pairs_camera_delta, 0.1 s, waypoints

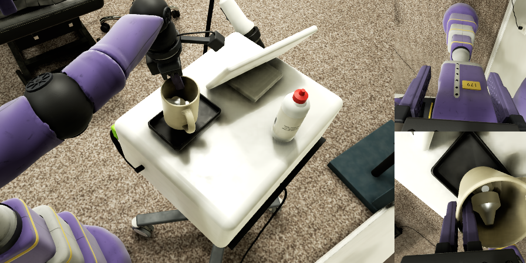R -40 -105 676, 21 48 85, 15 85 -51, 5. L -264 -190 424, -3 53 85, 55 72 -42, 68. Camera 1646, 3 -53 -85

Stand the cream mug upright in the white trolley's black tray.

R: position x=+1 y=+6 z=+9 rotation rx=-0.1 ry=-0.4 rz=-0.6 grip=-5 | L: position x=+0 y=+0 z=+0 rotation rx=+0.0 ry=+0.0 rz=+0.0
